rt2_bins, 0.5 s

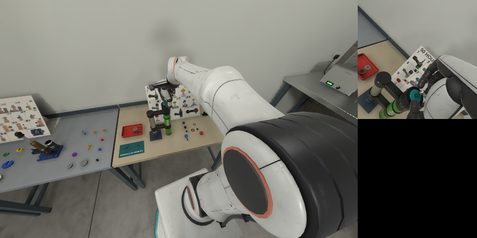R 550 -14 1059, 0 0 -100, 100 7 0, 18, tips 24 39 155, 24 95 157, 9 62 105, -14 57 91, -30 56 81. Base. Head -23 48. Camera 14 126 1521, 62 -26 -74, -39 -92 0

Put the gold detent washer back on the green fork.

0 125 117 178 128 128 128 221 128 128 128 128 128 128 128 128 128 128 128 129 128 127 130 128 128 128 128 128
